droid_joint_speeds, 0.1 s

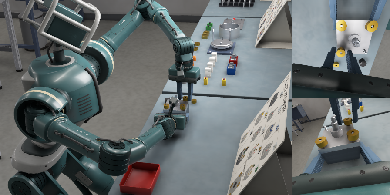R joints 83 25 -101 103 -34 13 -69, 398 143 26, -4 96 -29, 100 4 0, 84. L joints -44 139 48 109 120 -73 131, 425 206 77, 0 0 -100, -99 17 0, 28. Torso joints 280. Base. Camera 796 -1417 943, -27 84 -46, 96 27 -7

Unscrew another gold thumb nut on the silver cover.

[0.03, 0.00, -0.01, 0.01, 0.01, 0.00, 0.02, 0.33, -0.31, -0.18, 0.47, -0.02, -0.22, -0.32, -1.95, 0.74, -0.008, 0.000, 0.000, 0.00]
